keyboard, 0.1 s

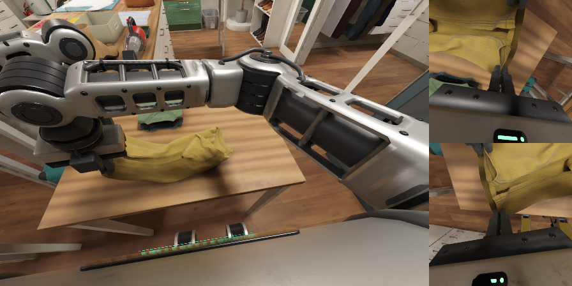R -251 305 146, -25 97 2, 91 23 35, 4. L -294 309 254, -17 97 -18, -92 -22 -32, 4. Base. Head -8 55. Camera 1266, 0 82 57, 100 0 0

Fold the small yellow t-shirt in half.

R> d8 r1 w4 z2 L> d9 r2 w4 x4
